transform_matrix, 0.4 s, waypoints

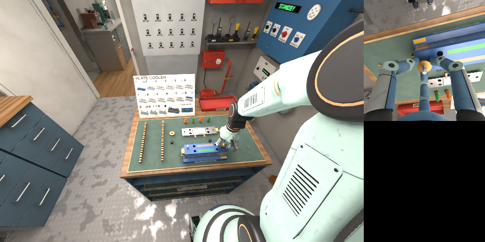R 361 -48 107, 0 0 -100, 67 74 0, 25, tips 0 -21 146, 18 10 146, -18 10 146. Base. Head -5 49. Camera 46 203 680, 66 -5 -75, -8 -100 0
matrix: -0.743 0.670 0.000 0.361 0.670 0.743 0.003 -0.048 0.002 0.002 -1.000 0.107; gripper: 0.025; thumb: 0.000 -0.021 0.146; index: 0.018 0.010 0.146; middle: -0.018 0.010 0.146
base: 0.000 0.000 0.000
head: -0.080 0.849

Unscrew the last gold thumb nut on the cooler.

matrix: -0.973 -0.229 -0.001 0.361 -0.229 0.973 -0.006 -0.047 0.003 -0.006 -1.000 0.108; gripper: 0.010; thumb: 0.000 -0.006 0.139; index: 0.000 -0.002 0.136; middle: 0.002 0.000 0.135
